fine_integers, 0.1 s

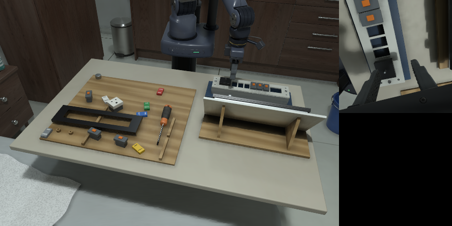R 501 250 127, 0 1 -100, 100 -3 0, 56. Base. Camera 1483 125 715, -76 -10 -64, -14 99 0
50052,24978,12708,-22538,-21857,-92,5648,0,0,0

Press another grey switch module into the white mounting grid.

51254,18867,12635,-22174,-22292,-65,5648,-3,-10,0
